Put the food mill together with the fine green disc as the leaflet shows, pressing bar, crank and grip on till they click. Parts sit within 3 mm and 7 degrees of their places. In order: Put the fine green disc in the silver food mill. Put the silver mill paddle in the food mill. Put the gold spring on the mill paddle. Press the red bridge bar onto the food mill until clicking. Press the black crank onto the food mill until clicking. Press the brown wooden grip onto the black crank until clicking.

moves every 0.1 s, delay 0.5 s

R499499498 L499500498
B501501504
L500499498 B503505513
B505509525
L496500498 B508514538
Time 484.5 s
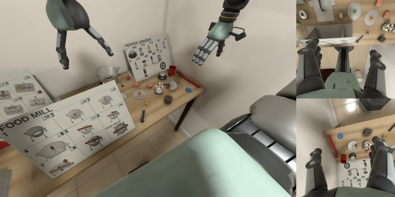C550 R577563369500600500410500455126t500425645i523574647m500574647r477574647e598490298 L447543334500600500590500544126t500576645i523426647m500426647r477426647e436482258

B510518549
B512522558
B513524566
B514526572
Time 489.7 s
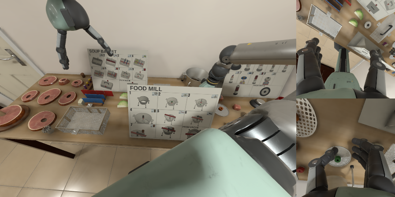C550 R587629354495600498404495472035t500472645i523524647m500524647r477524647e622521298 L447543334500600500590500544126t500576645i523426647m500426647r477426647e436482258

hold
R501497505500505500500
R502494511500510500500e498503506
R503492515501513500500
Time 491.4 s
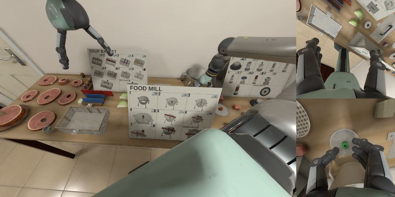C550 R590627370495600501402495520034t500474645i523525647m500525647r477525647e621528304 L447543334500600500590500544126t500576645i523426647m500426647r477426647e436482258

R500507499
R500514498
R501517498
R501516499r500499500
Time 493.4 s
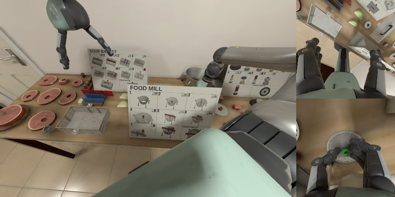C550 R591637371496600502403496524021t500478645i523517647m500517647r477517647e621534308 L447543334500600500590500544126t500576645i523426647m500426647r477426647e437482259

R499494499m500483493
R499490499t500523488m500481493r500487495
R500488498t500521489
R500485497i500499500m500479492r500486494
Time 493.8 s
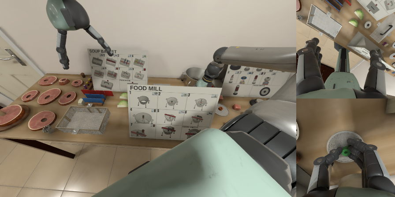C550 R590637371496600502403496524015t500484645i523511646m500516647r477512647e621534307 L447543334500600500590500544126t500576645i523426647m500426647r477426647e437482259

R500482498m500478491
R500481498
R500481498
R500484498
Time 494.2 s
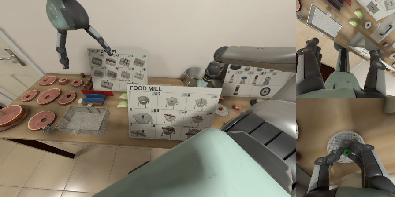C550 R590636370495600502403495524011t500488643i523500641m500517647r477512646e621534306 L447543334500600500590500544126t500576645i523426647m500426647r477426647e437482258

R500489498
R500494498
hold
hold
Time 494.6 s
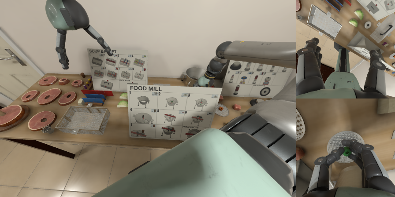C550 R590630370495600502403495524011t500488643i523499641m500517647r477512646e621531305 L447543334500600500590500544126t500576645i523426647m500426647r477426647e436482258

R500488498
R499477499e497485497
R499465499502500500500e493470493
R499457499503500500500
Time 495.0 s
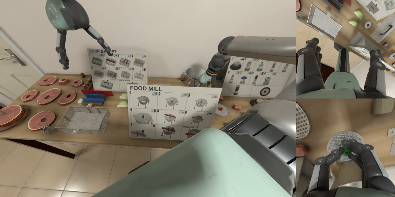C550 R590625370495600501403495524011t500488643i523499641m500517647r477512646e621528304 L447543334500600500590500544126t500576645i523426647m500426647r477426647e436482258

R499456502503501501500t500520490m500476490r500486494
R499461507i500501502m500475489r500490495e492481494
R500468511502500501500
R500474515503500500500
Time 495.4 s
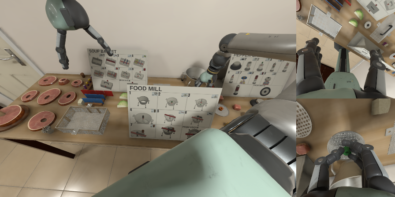C550 R590621370495600501403495524011t500488643i523499641m500517647r477512646e620525303 L447543334500600500590500544126t500576645i523426647m500426647r477426647e436482258

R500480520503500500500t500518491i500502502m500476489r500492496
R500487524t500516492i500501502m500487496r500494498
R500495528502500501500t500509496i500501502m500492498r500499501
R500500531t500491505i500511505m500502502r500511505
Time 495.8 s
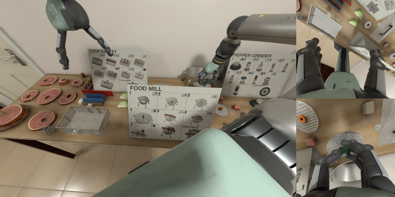C550 R590604372494600504403493524010t500489643i523498639m500517648r477508645e617514300 L447543334500600500590500544126t500576645i523426647m500426647r477426647e437482259

R501504529502500500500
R500506525502500500500i500509503
R500505518
R500503511
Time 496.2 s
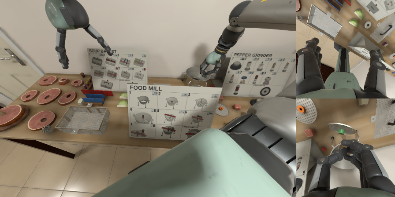C550 R590596380494600506403492524000t500497639i523499641m500509645r477500641e612509304 L447543334500600500590500544126t500576645i523426647m500426647r477426647e437481258

hold
R499499499501500500500t500499501
hold
hold
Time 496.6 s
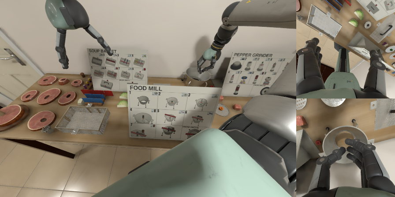C550 R591597393493599508403491524002t500490644i523509646m500510647r477509646e604509312 L447543334500600500590500544126t500576645i523426647m500426647r477426647e437481258

R500492498t500498500i500503500m500502500r500502500
R499486495t500495500i500506500m500505500r500506500
R496486485t500491500i500509500m500509500r500509500
R494491474499500499500t500489500i500511500m500511500r500511500
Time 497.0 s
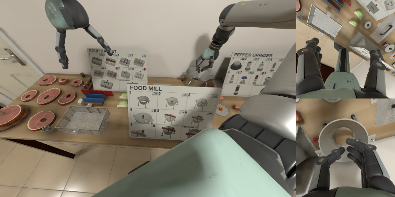C550 R591598396493599509403491524004t500488644i523510646m500511647r477510646e602510315 L447543334500600500590500544126t500576645i523426647m500426647r477426647e437481258

R492500463t500489500i500510501m500510500r500510501
R491509455498500500500
R490515451497500500500r500503500e522505476
R490518450497500499500e517500476
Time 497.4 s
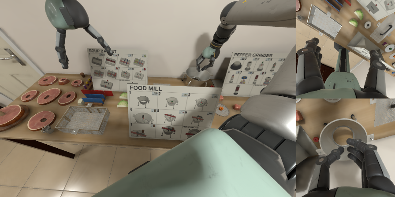C550 R590596395492599509403490524008t500486645i523512646m500512647r477512646e602508314 L447543334500600500590500544126t500576645i523426647m500426647r477426647e437481258

R489521452
R490524454498500499500
R494527461497500500500
R498528470e507507493
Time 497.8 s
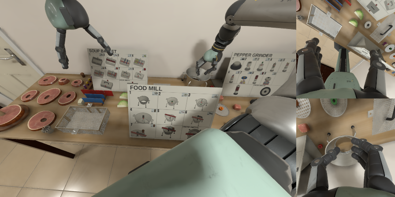C550 R587596382493599508403491524031t500475645i523524647m500523647r477524647e612510304 L447543334500600500590500544126t500576645i523426647m500426647r477426647e437481258

R500531477498500500500
R501532483
R501530489499500499500
R501525494
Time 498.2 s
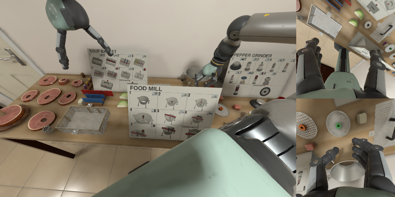C550 R583606361494600505403493524034t500473645i523525647m500525647r477525647e620513294 L447543334500600500590500544126t500576645i523426647m500426647r477426647e437482258

R500518496
R500511498
hold
R500500499
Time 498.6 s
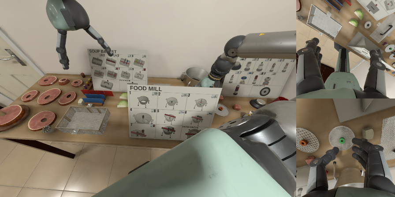C550 R583620351494600502403494525034t500473645i523525647m500525647r477525646e623517292 L447543334500600500590500544126t500576645i523426647m500426647r477426647e436482258

hold
hold
R501503499
R502508500
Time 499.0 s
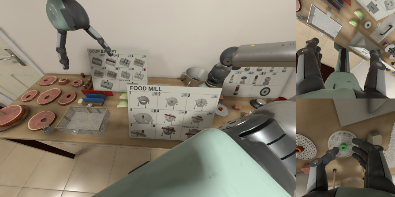C550 R583628350495600501403495525034t500473645i523525647m500525647r477525646e623521294 L447543334500600500590500544126t500576645i523426647m500426647r477426647e436482258

R504512500
R504513500500499500500
R503512500
R501510499500500500500
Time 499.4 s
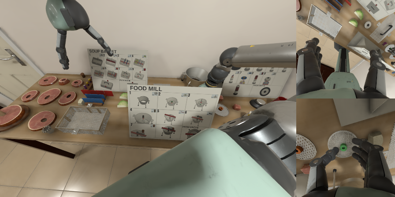C550 R583629350495600502403495524034t500473645i523525647m500525647r477525646e624521294 L447543334500600500590500544126t500576645i523426647m500426647r477426647e436482258

R500506499
R500504499
hold
hold
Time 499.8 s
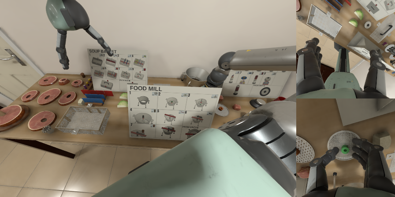C550 R585635351495600501403495524034t500473645i523525647m500525647r477525646e624524296 L447543334500600500590500544126t500576645i523426647m500426647r477426647e436482258

hold
Rt500503500i500495499m500496500r500497500
Rt500506500i500492499m500493500r500493500
Rt500509500i500489500m500490500r500490500
